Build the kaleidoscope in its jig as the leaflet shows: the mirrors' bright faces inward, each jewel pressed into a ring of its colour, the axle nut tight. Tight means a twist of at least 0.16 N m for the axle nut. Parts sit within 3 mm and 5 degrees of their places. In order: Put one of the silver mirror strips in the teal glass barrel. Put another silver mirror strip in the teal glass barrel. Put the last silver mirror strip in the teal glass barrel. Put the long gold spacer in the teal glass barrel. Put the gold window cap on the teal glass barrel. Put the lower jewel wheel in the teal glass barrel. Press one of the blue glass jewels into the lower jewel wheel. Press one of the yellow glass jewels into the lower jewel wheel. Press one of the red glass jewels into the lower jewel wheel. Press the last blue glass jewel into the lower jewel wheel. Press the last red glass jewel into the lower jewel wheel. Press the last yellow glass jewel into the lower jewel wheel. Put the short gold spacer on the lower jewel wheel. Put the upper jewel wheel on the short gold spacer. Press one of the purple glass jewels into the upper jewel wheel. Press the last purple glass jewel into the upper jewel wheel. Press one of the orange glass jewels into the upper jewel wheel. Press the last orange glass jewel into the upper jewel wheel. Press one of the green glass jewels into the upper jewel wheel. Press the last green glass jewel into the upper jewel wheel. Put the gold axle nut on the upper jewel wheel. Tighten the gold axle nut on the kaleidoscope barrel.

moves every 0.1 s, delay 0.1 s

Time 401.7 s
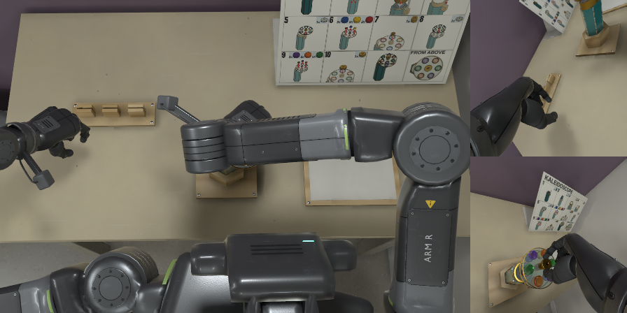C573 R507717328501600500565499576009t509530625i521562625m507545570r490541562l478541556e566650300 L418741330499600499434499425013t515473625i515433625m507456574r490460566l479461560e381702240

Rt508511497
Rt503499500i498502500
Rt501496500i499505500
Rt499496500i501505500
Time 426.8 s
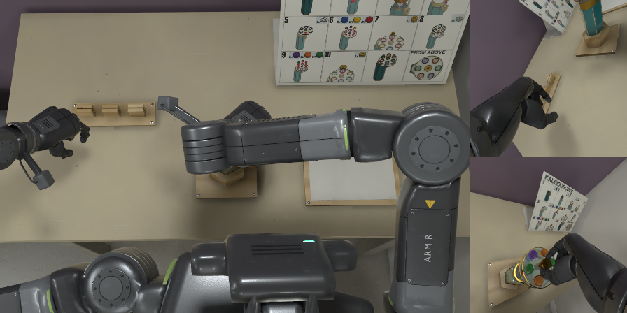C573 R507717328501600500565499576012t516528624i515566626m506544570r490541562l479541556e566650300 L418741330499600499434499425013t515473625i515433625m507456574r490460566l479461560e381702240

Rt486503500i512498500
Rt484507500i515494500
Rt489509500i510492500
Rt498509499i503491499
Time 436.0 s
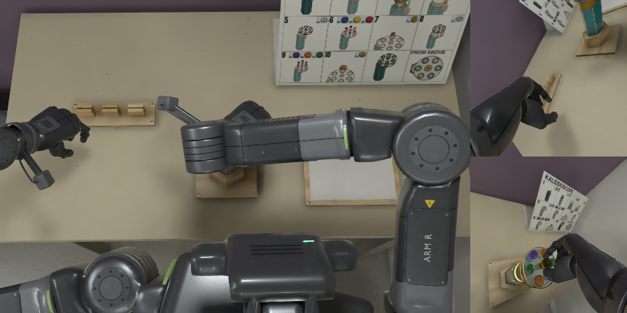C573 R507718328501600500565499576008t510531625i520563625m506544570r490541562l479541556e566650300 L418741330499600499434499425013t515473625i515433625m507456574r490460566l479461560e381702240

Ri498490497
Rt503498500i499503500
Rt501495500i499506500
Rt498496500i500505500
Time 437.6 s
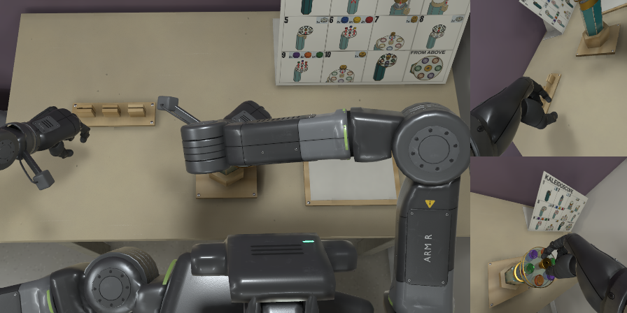C573 R507717328501600500565499576002t503535625i526560626m506544570r490541562l479541556e566650300 L418741330499600499434499425013t515473625i515433625m507456574r490460566l479461560e381702240

Rt512509497i494492497
Rt512510497i494492497
Rt511512496i495491497
hold
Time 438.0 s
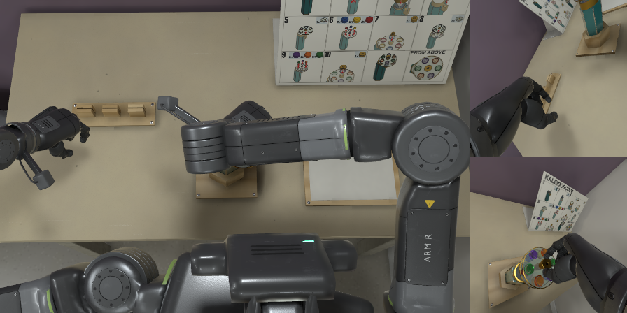C573 R507718328501600500565499576008t510530625i519563626m506544570r490541562l479541556e566650300 L418741330499600499434499425013t515473625i515433625m507456574r490460566l479461560e381702240

Rt504500499i498502500
Rt502497500i499505500
Rt501496500i500505500
Rt496498500i504503500
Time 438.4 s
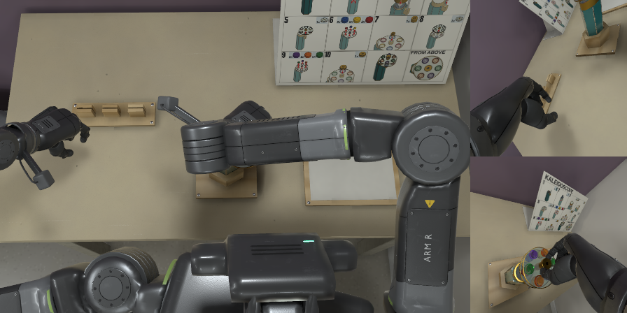C573 R507718328501600500565499576013t516528625i515567626m506544570r490541562l479541556e566650300 L418741330499600499434499425013t515473625i515433625m507456574r490460566l479461560e381702240

Rt489501500i510500500
Rt484506500i514495500
Rt486508500i513493500
Rt494509499i506492499
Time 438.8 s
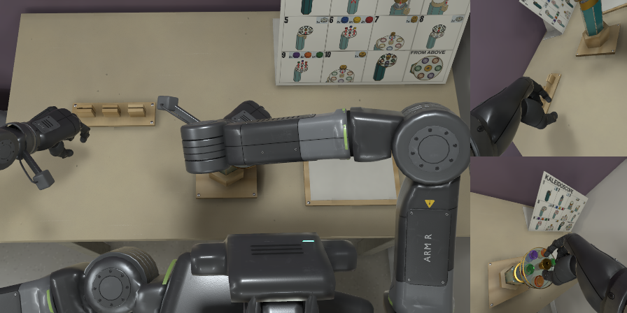C573 R507718328501600500565499576013t506528625i524567626m506544570r490541562l479541556e566650300 L418741330499600499434499425013t515473625i515433625m507456574r490460566l479461560e381702240

Rt503511499i498490498
Rt509512499i493488497
Rt511507500i494492498
hold
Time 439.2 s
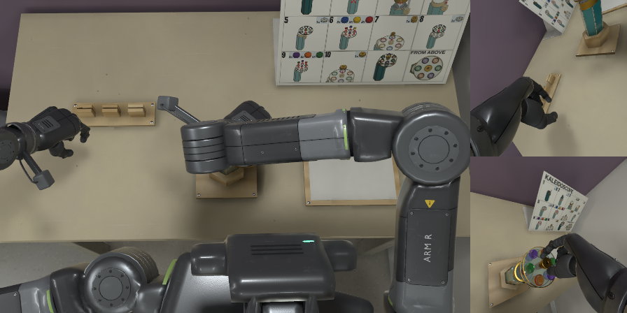C573 R507718328501600500565499576000t500537624i528558625m506544570r490541562l479541556e566650300 L418741330499600499434499425013t515473625i515433625m507456574r490460566l479461560e381702240

Rt511506499i496494498
Rt511507498i495494497
Rt511508497i494493497
Rt512508497i494493497
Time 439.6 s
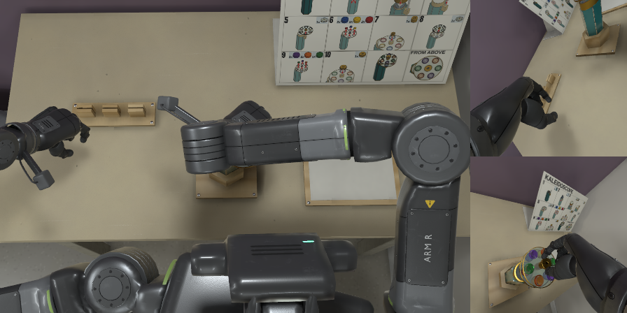C573 R507718328501600500565499576004t505533625i525561626m506544570r490541562l479541556e566650300 L418741330499600499434499425013t515473625i515433625m507456574r490460566l479461560e381702240

R501500500t511510497i494492497
Rt511511497i495491497
Rt510512496
Rt505501499i497502500
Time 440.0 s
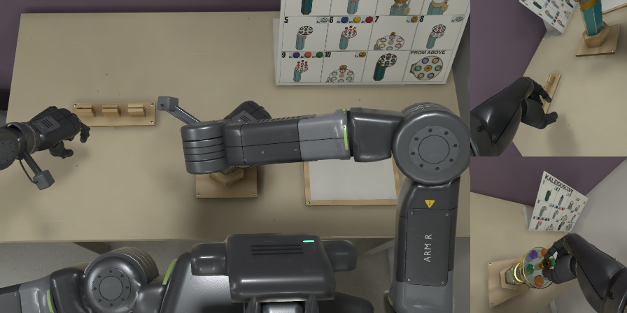C573 R507718328501600501565499576009t511530625i518563626m506544570r490541562l479541556e566650300 L418741330499600499434499425013t515473625i515433625m507456574r490460566l479461560e381702240

Rt503498499i499504500
Rt502496500i499505500
Rt498497500i501504500
Rt491499500i507501500
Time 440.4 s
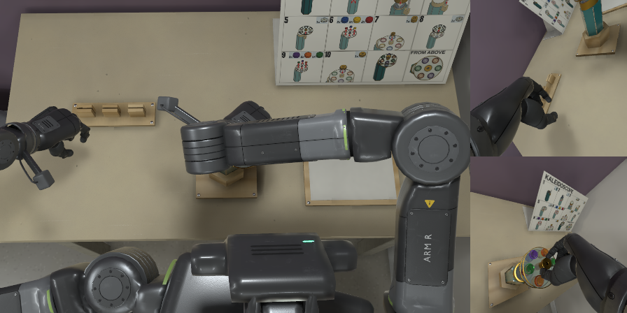C573 R507718328501600500565499576013t516527624i515567626m506544570r490541562l479541556e566650300 L418741330499600499434499425013t515473625i515433625m507456574r490460566l479461560e381702240

Rt486504500i513497500
Rt485508500i515493500
Rt491509500i509492500
Rt500510500i501491499
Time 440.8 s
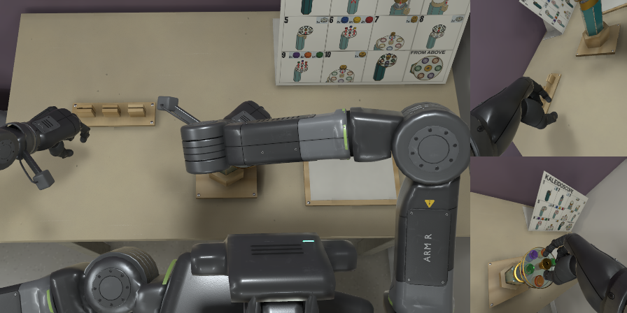C573 R507718328501600500565499576009t500530625i530565626m506544570r490541562l479541556e566650300 L418741330499600499434499425013t515473625i515433625m507456574r490460566l479461560e381702240

Rt507511499i494489497
Rt509512499i493489497
Rt510506499i495493498
hold
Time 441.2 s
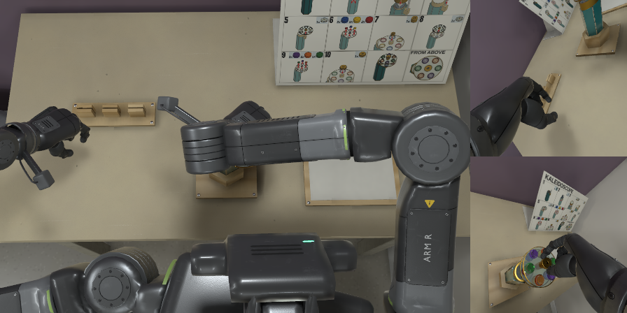C573 R507718328501600500565499576000t501537625i528559625m506544570r490541562l479541556e566650300 L418741330499600499434499425013t515473625i515433625m507456574r490460566l479461560e381702240

Rt511506499i495494498
Rt511507498i495494497
Rt512508498i494494497
Rt512509497i494492497
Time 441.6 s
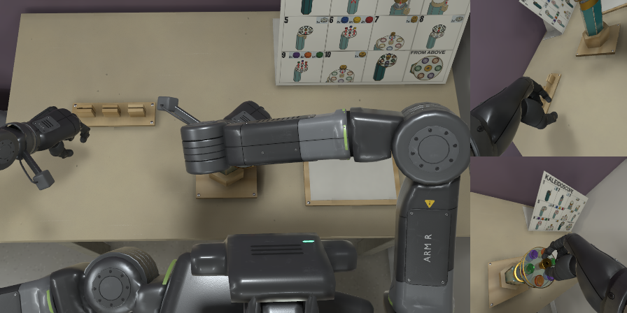C573 R507718328501600500565499576004t505533625i524561626m506544570r490541562l479541556e566650300 L418741330499600499434499425013t515473625i515433625m507456574r490460566l479461560e381702240

Rt511510497i494492497
Rt510511496
Rt509512496i498490497
Rt505499499i498503500
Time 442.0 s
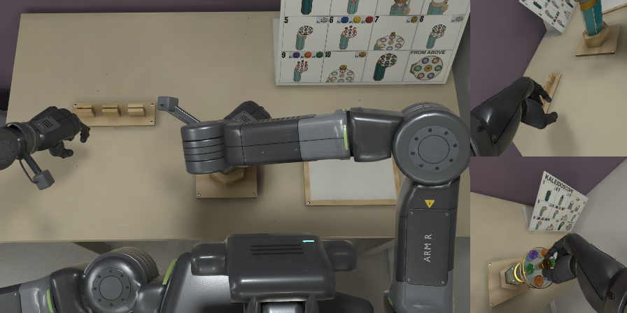C573 R507718328501600500565499576008t511530625i517563626m506544570r490541562l479541556e566650300 L418741330499600499434499425013t515473625i515433625m507456574r490460566l479461560e381702240

Rt504496500i498506500
Rt503496500i499506500
Rt496498500i504503500
Rt488502500i511499500
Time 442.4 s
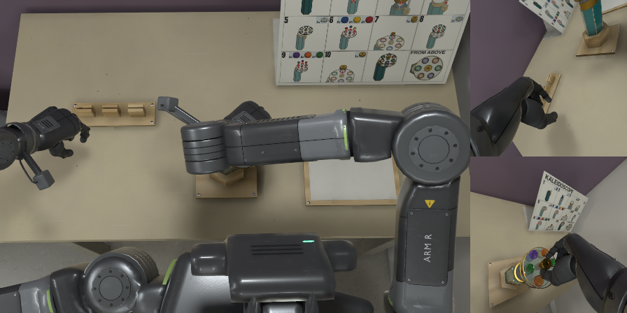C573 R507718328501600500565499576015t515527625i515568626m506544570r490541562l479541556e566650300 L418741330499600499434499425013t515473625i515433625m507456574r490460566l479461560e381702240

Rt484506500i514494500
Rt488509500i512492500
Rt496510499i504491499
Rt505511499i497490498
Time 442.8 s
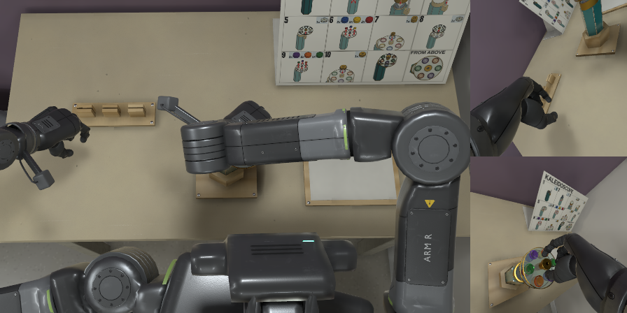C573 R507718328501600500565499576009t500530625i529564626m506544570r490541562l479541556e566650300 L418741330499600499434499425013t515473625i515433625m507456574r490460566l479461560e381702240

Rt509512499i493489497
Rt511507500i495492498
Ri496493498
Rt511506499i496493498
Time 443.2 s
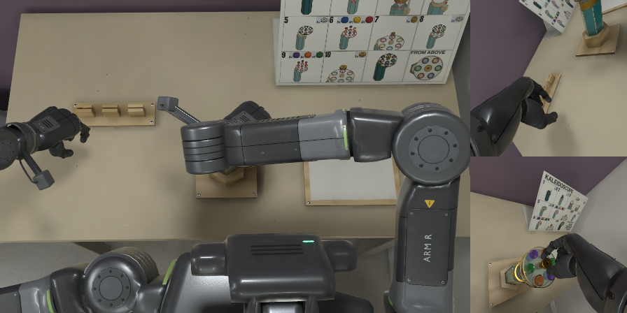C573 R507718328501600500565499576000t501536625i527559626m506544570r490541562l479541556e566650300 L418741330499600499434499425013t515473625i515433625m507456574r490460566l479461560e381702240

Rt511507498i494493497
Rt513507498i494493497
Rt513508498i493493497
Rt514509497i494493497
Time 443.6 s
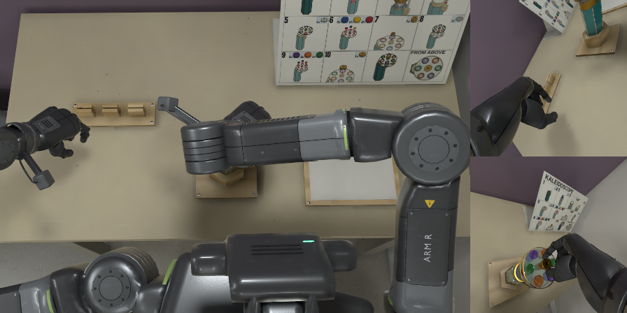C573 R507718328501600500565499576005t503533624i522561626m506544570r490541562l479541556e566650300 L418741330499600499434499425013t515473625i515433625m507456574r490460566l479461560e381702240

Rt515510497i495492497
hold
Rt510499501i498502500
Rt509496500i498505500
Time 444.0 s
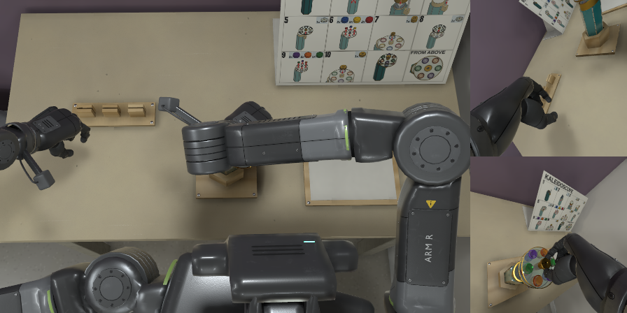C573 R507718328501600500565499576008t508531624i516563626m506544570r490541562l479541556e567650300 L418741330498600499434499425013t515473625i515433625m507456574r490460566l479461560e381702240

Rt508495500i498506500
Rt500497500i502504500
Rt491500500i509501500
Rt485505500i514496500
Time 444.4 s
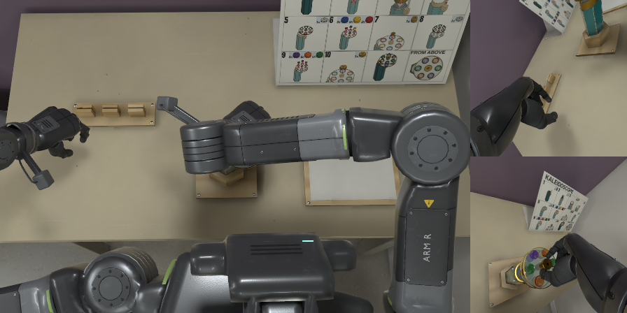C573 R506718328501600500565499576016t514526624i516569626m506544570r490541562l479541556e566650300 L418742330499600499434499425013t515473625i515433625m507456574r490460566l479461560e381702240

R502500500t485508500i513493500
Rt492509500i507492500
Rt502510500i500490499
Rt509512499i495488497
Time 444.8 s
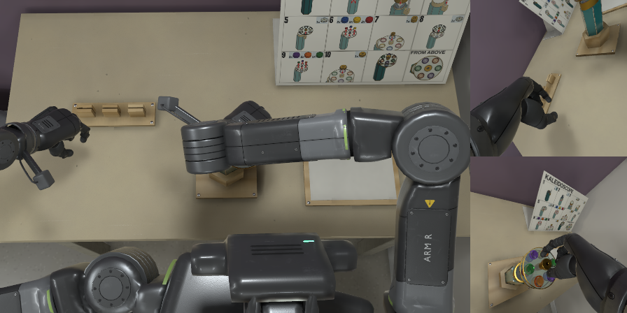C573 R507718328501600500565499576003t499534625i530560626m506544570r490541562l479541556e566650300 L418741330499600499434499425013t515473625i515433625m507456574r490460566l479461560e381702240

Rt510512499i494489497
Rt510507499i495493498
Rt511506499i495494498
Ri494494497
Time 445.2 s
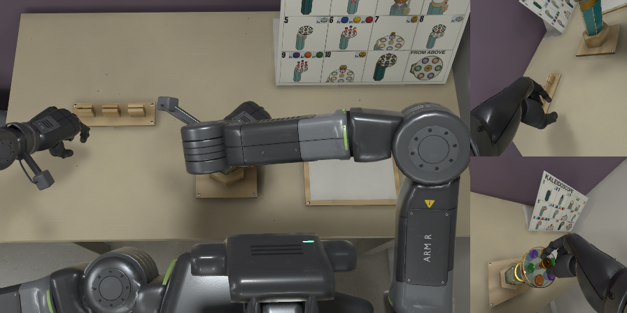C573 R507718328501600500565499576000t501536625i528559626m506544570r490541562l479541556e566650300 L418741330499600499434499425013t515473625i515433625m507456574r490460566l479461560e381702240

Rt512507498i494494497
Rt513508498i494493497
Rt514508497i494493497
Rt514510497i494492497
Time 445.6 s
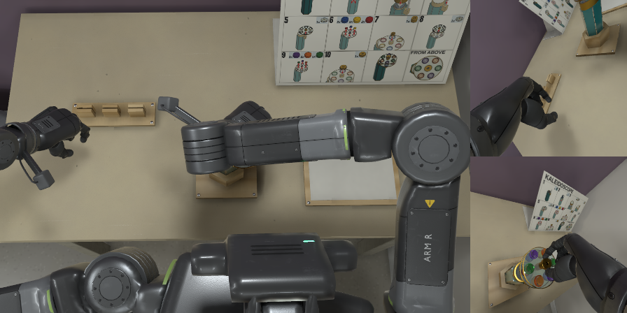C573 R507718328501600500565499576006t504532624i521562626m506544570r490541562l479541556e566650300 L418741330499600499434499425013t515473625i515433625m507456574r490460566l479461560e381702240

Rt514511497
Rt513512497
Rt509507498i500494498
Rt508500500i499502500
Rt508495500i498507500
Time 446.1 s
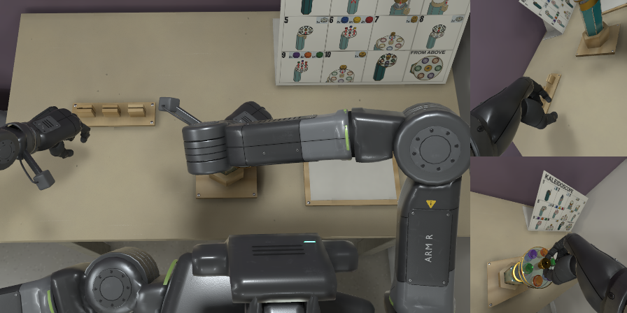C573 R507718328501600500565499576008t508531624i516563626m506544570r490541562l479541556e567650300 L418741330498600499434499425013t515473625i515433625m507456574r490460566l479461560e381702240

hold
hold
Rt499499500i500501500
Ri501500500
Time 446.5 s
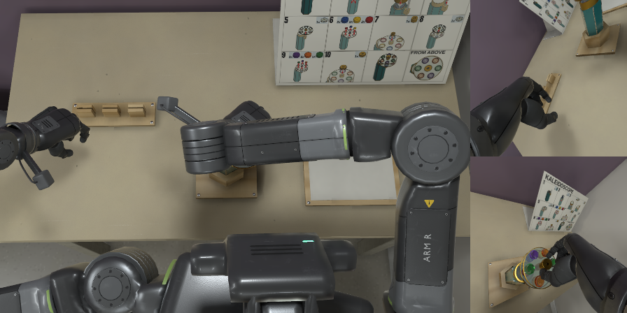C573 R507718328501600500565499576016t516526624i515570626m506544570r490541562l479541556e566650300 L418742330499600499434499425013t515473625i515433625m507456574r490460566l479461560e381702240

Rt501500500i500499500
Rt501500500m500500502r500500502l500500501
Rt500499500m500499504r500498503l500498503
Rr500499503
Rt499497500i500502499m500500502r500499502l500499503
Rm500500501
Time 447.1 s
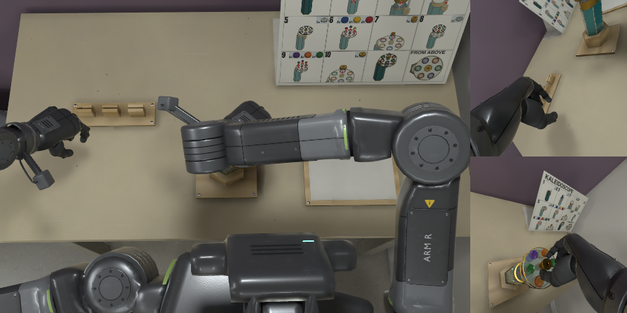C573 R507718328501600500565499576016t515525624i515569626m507543573r490540565l478539559e566650300 L418741330499600499434499425013t515473625i515433625m507456574r490460566l479461560e381702240

R501500500i500501500
hold
R501501500
hold
hold
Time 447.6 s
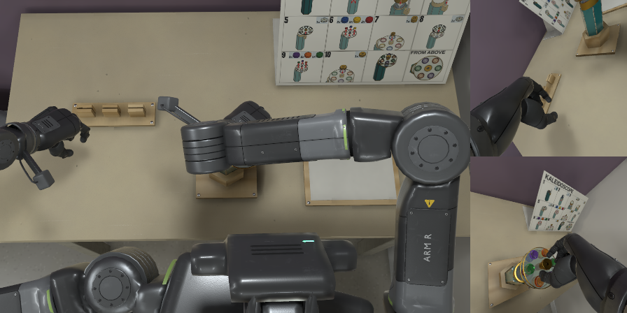C573 R507718328501600500565499576019t515523624i515571625m507543574r490540566l478539560e566650300 L418741330499600499434499425013t515473625i515433625m507456574r490460566l479461560e381702240

R501500500
hold
hold
R501500500
R501501500
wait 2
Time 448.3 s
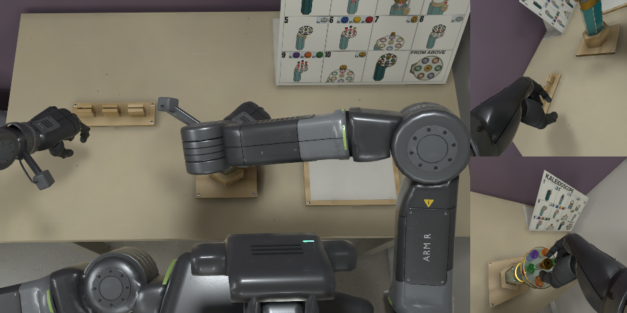C573 R507719328501600500565499576019t515523624i515571625m507543574r490540566l478539560e566651301 L418741330499600499434499425013t515473625i515433625m507456574r490460566l479461560e381702240

R501501500
Ri500501500
hold
Rt500499501
hold
Ri500502500
hold
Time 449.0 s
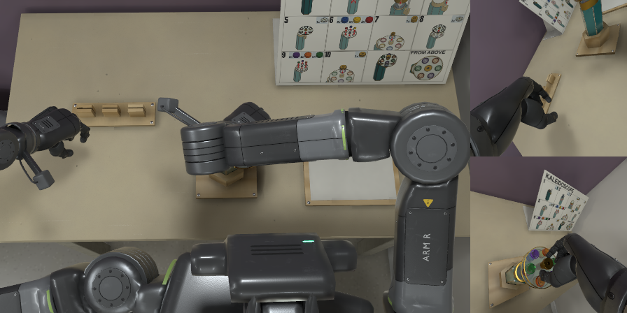C573 R506719328501600500565499576018t515524625i515570625m507543574r490540566l478539560e566651301 L418741330499600499434499425013t515473625i515433625m507456574r490460566l479461560e381702240

R502499501t500498500
R502498501
R501497500t500497500
R501497500
R501497500t500500499
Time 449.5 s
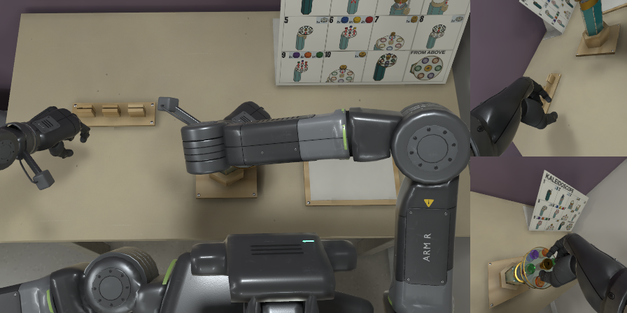C573 R507718328501600500565499576020t515522625i515571625m507543574r490540566l478539560e566651300 L418741330499600499434499425013t515473625i515433625m507456574r490460566l479461560e381702240

Rt500501500i500499500
hold
hold
Rt500505500i500496500
hold
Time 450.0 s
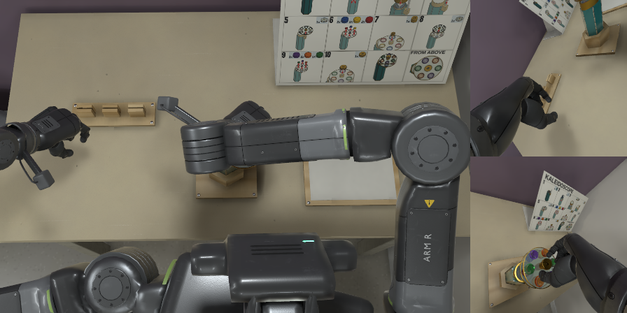C573 R507718328501600500565499576019t515523625i515571625m507543574r490540566l478539560e566650300 L418741330499600499434499425013t515473625i515433625m507456574r490460566l479461560e381702240

Rt500505500i500496500
Rt500505500i500496500
Rt500505500i500496500
Rt499500500i500496500
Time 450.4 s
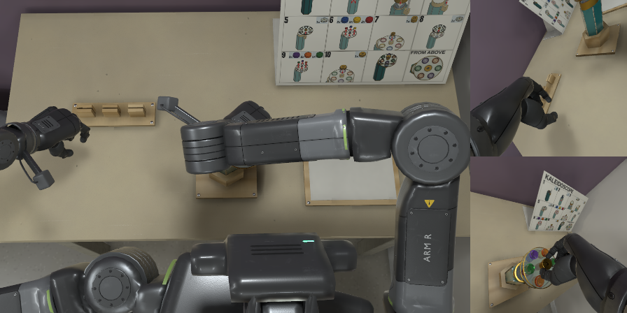C573 R507718328501600500565499576012t515528625i515566625m507543574r490540566l478539560e566650300 L418741330499600499434499425013t515473625i515433625m507456574r490460566l479461560e381702240

Rt500501500i500499500
Rt500506498i500495498l501500499
Rt501512497i501491497m500500497r500500498l501500497
Rt501515496i502488496r500500497
Rm500500497
Rm500500497r500500497l501500497
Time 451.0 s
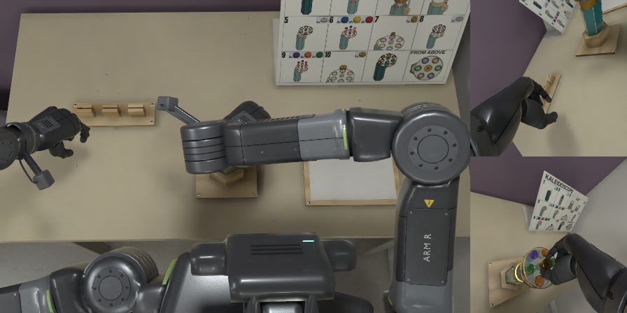C573 R506718328501600500565499576009t516530624i516564625m507543571r490540563l479539557e566650300 L418741330499600499434499425013t515473625i515433625m507456574r490460566l479461560e381702240

Rm500500497r500500497
Rm500500497
Rm500500497r500500497l500500498
hold
Rm500500497r500501497l500500498
hold
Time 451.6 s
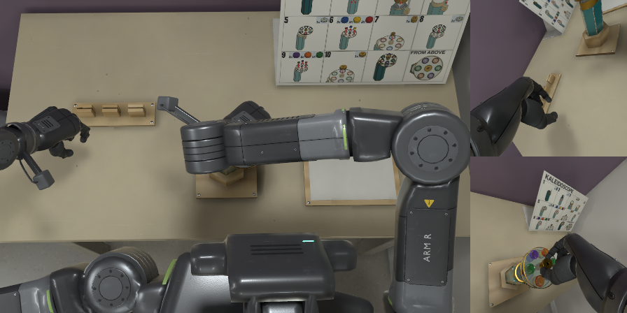C573 R507718328501600500565499576009t516530624i516564625m507543566r491540559l479539553e566650300 L418741330499600499434499425013t515473625i515433625m507456574r490460566l479461560e381702240

hold
Rm500501498r499501499l500501499
hold
hold
Rm500501499r500501499l500501499
hold
hold
Rr500502499l500501500
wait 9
Rt500506499i500494499
Rt500499500i500499500
Ri500501500
Rt500499500i500501500
Rt500499500i500502500
